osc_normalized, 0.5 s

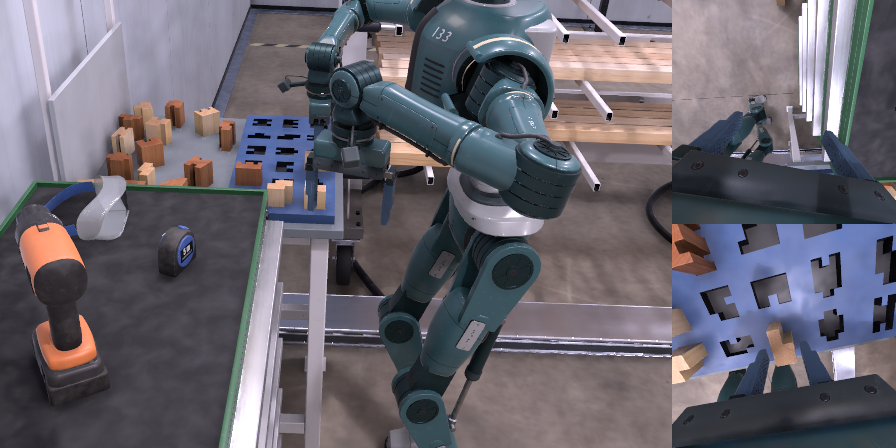R 321 -217 85, 1 0 -100, -7 -100 0, 44. L 300 340 233, 0 0 -100, 94 -34 0, 110. Base. Camera 408 1358 825, -7 -85 -52, -100 6 4

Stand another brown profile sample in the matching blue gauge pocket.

[0.487, -0.336, 0.136, 0.004, 0.001, -0.065, -0.32, 0.000, 0.000, 0.000, 0.000, 0.000, 0.000, -1.00, 0.000, 0.000, 0.000]
